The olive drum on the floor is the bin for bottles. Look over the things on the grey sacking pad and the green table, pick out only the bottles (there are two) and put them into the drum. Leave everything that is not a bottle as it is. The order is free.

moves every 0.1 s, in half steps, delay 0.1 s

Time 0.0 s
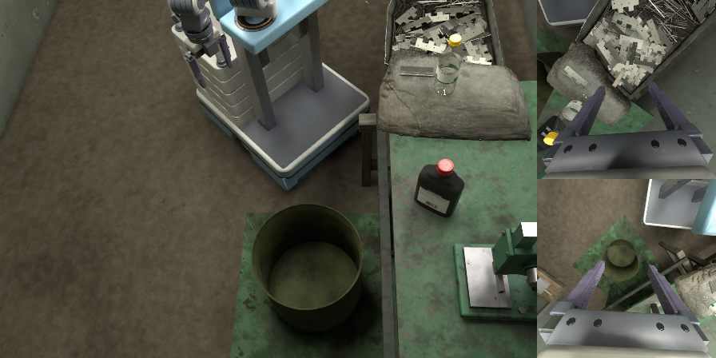C559 R427733468500600500577500564080e449640532 L608754558500600500577500564080e553648582

hold
R508502497
R522504491498500499500
R544510484497500496500
R561514477494498495500
R583518468493498492500
R602522462491498491500
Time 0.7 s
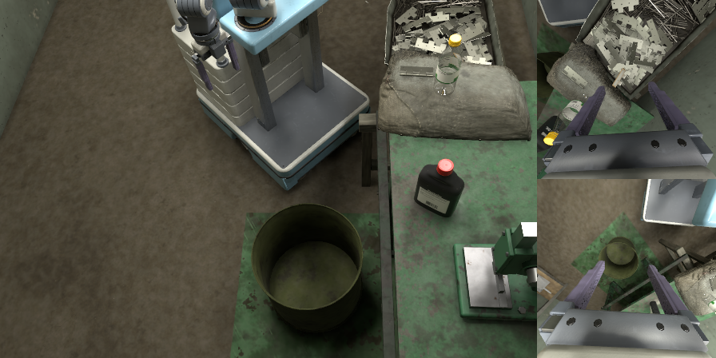C559 R433735466501600499577500564080e449640532 L608754558500600500577500564080e553648582

R618524457491498491500
R624526455489498490500
R624526455489498490500
R624526455489500490500
R624526455489500490500
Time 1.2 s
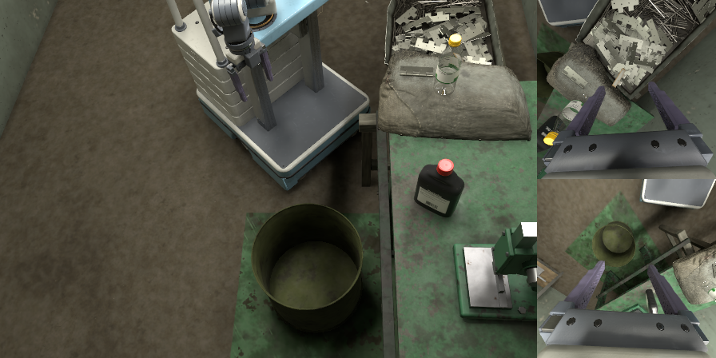C559 R456740457507599492576500565080e450641526 L608754558500600500577500564080e553648582

R625526456490498488500
R625526453488498487500
R625526453488498487500
R626526454488498489500
R626526454489498490500
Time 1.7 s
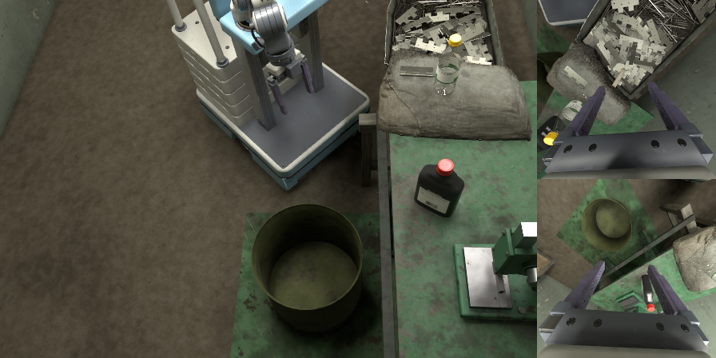C559 R482745447514598485575499566080e456643516 L608754558500600500577500564080e553648582

R626526454489498490500
R625526451490498488500
R625528451488498487500
R625528451488498489500
R625526453488498489500
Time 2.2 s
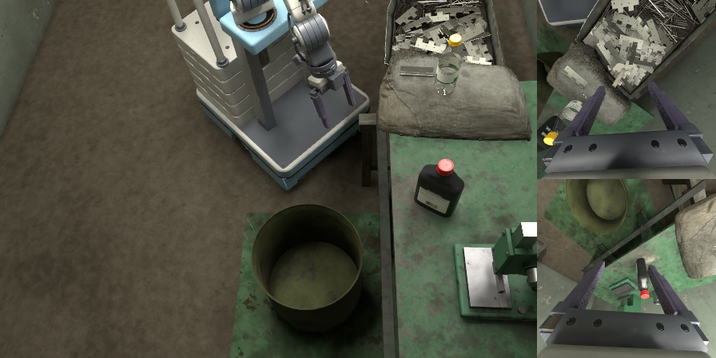C559 R508751437521595478574499567080e467649505 L608754558500600500577500564080e553648582

R624524455489498490500
R624526455489498490500
R622528454489498490500
R625528453488498489500
R624526455488498487500
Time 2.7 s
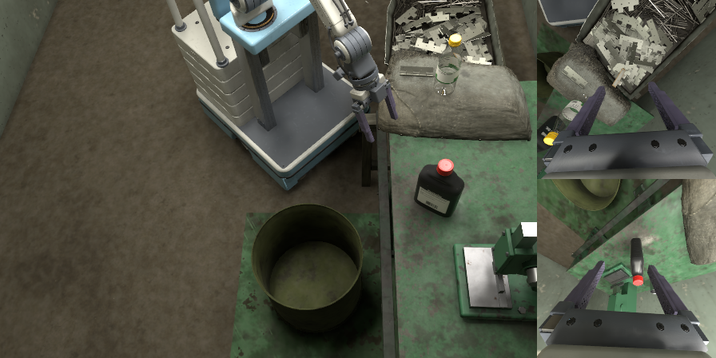C559 R534757428527592471573500568080e481658495 L608754558500600500577500564080e553648582

R616524458489498490500
R602520462491498491500
R583514468493500492500
R562510475494500495500
R539506484496500496500
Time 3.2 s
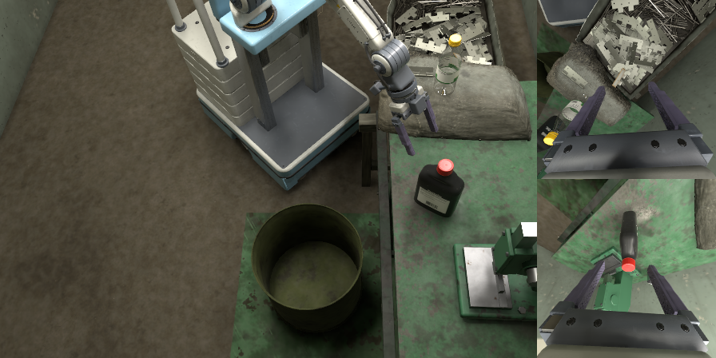C559 R558762419533588466572500569080e493671489 L608754558500600500577500564080e553648582

R520504492
hold
hold
hold
R501500498500500500493
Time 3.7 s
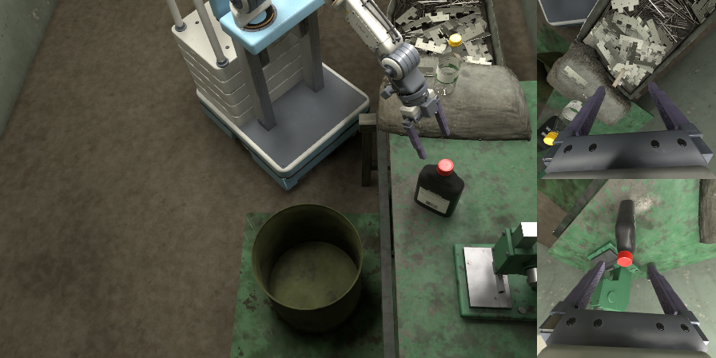C559 R563763417535587464572500569080e496675488 L608754558500600500577500564080e553648582

R504506497
R506514492500500500497
R511524488
R513532482
R517544479
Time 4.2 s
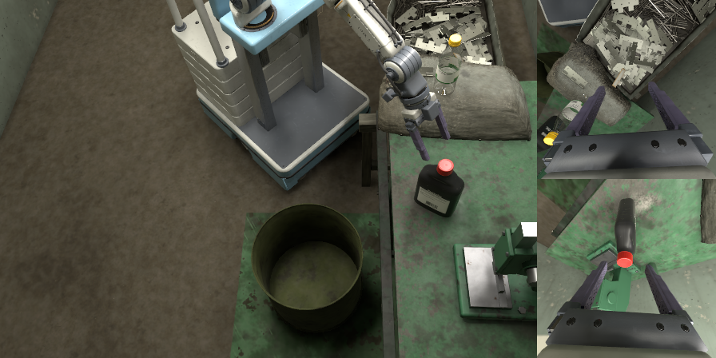C559 R564765415535587464572500569070e497677487 L608754558500600500577500564080e553648582

R522550475
R524554474
R524556474
R522550475498498499500
R520544479
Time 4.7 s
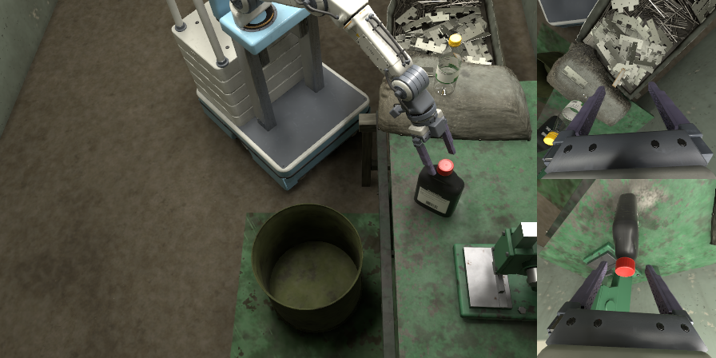C559 R568776410534587464572500569070e501688482 L608754558500600500577500564080e553648582

R515534483
R511526488
R506514492
hold
hold
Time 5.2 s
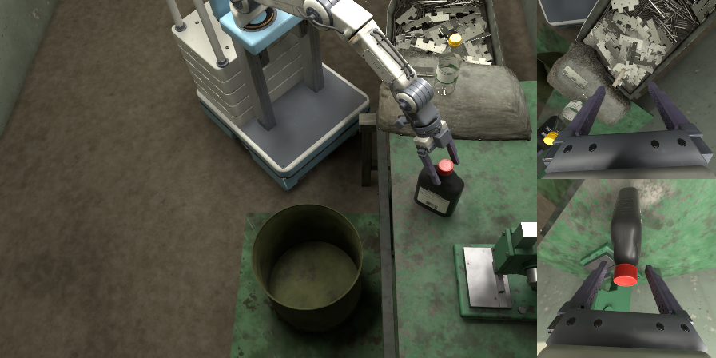C559 R571782407535586464572500570070e503697479 L608754558500600500577500564080e553648582

hold
R500500500500500500493
hold
hold
R500500500500500500493
hold
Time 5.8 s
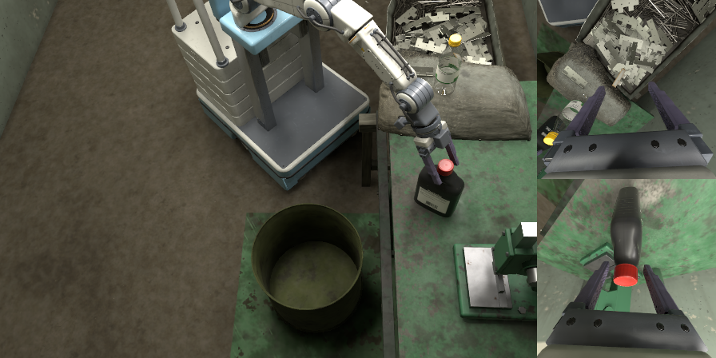C559 R571782407535586464572500570063e503697479 L608754558500600500577500564080e553648582

R500500500500500500493
hold
R500500500500500500493
hold
R500500500500500500493
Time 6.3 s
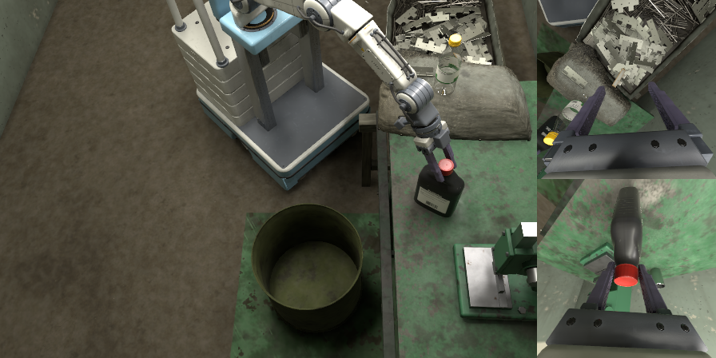C559 R571782407535586464572500570042e503697479 L608754558500600500577500564080e553648582

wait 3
R500500500500500500493
hold
hold
R499490502
R497480501
R496464503
R496454503
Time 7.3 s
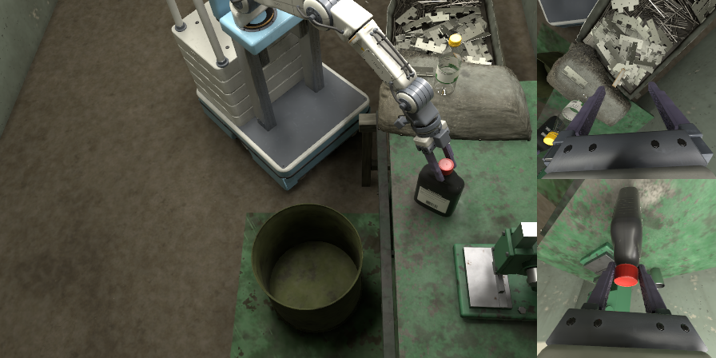C559 R571781407535586464572500570041e503696479 L608754558500600500577500564080e553648582

R496446504
R494446504502500501500
R495452502
R496462500
R497476501
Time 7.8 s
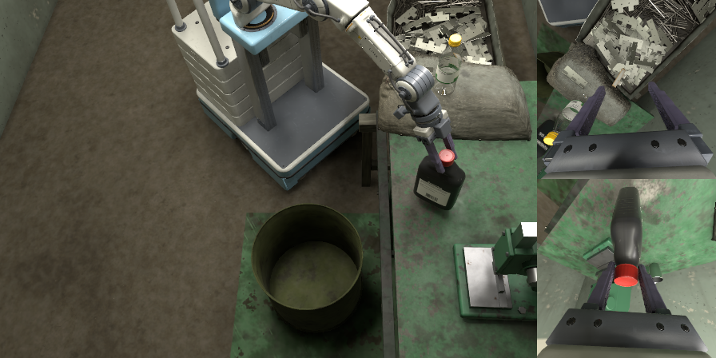C559 R570771408535587464572500570041e501690481 L608754558500600500577500564080e553648582

hold
hold
hold
R488500496500504500500
R473500491500506500500
R453500483500510500500
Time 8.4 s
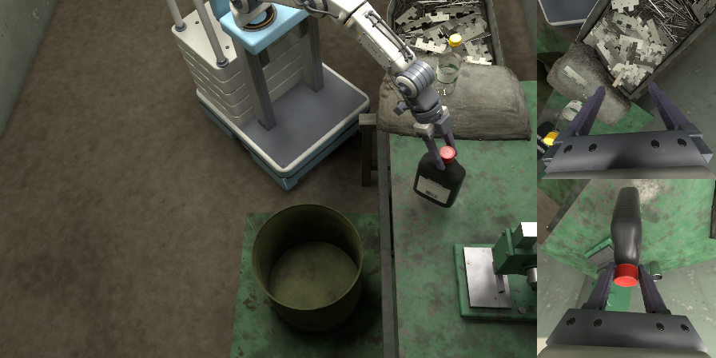C559 R569768408534587464572500569041e500688481 L608754558500600500577500564080e553648582

R436500477500512500500
R415500473500514500500
R399498469500518500500
R388500468500520500500
R386500469499520502500
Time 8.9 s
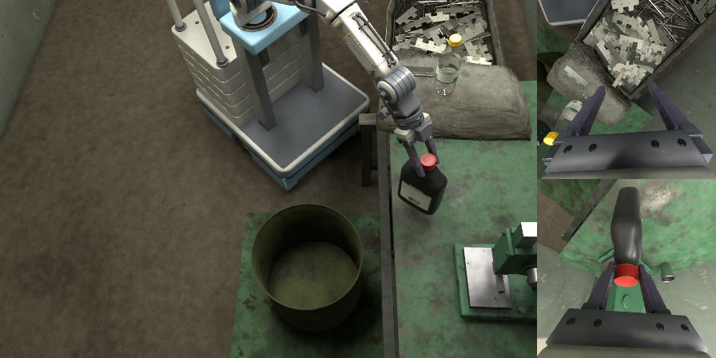C559 R555768403532587461578500563041e494682480 L608754558500600500577500564080e553648582

R385500471499520502500
R384500473499520502500
R385500475500522500500
R386500476500522500500
R387498479500522500500
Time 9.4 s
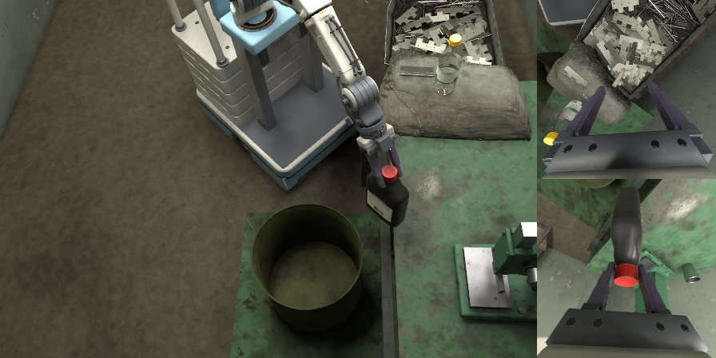C559 R531769397525586457586500550041e484675479 L608754558500600500577500564080e553648582

R387500479500520500500
R386500481500520500500
R386502483502522501500
R384504486502522501500
R385508489500522500500
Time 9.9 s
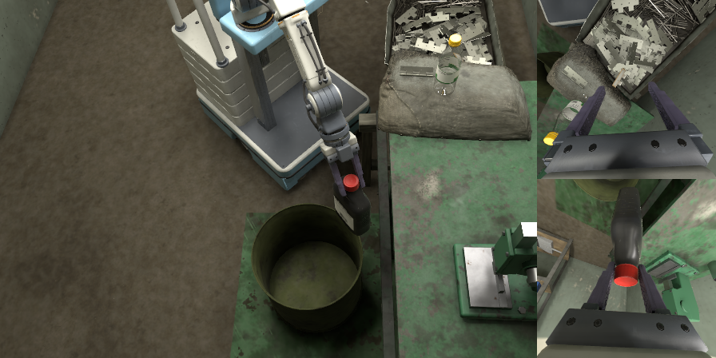C559 R507769393519586453593500537041e474670478 L608754558500600500577500564080e553648582

R386512492500522500500
R385514493499522502500
R385520498499522502500
R383524501500522500500
R383526506500522500500
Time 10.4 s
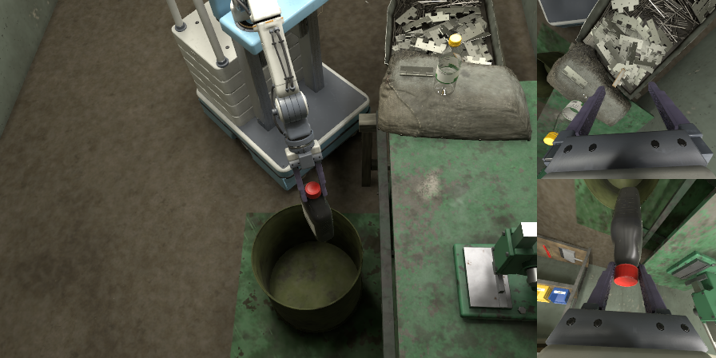C559 R483771391511586451598500521041e464668477 L608754558500600500577500564080e553648582

R383526506500522500500
R395526508500520500500
R409524508502518501500
R429518507502514501500
R448514505
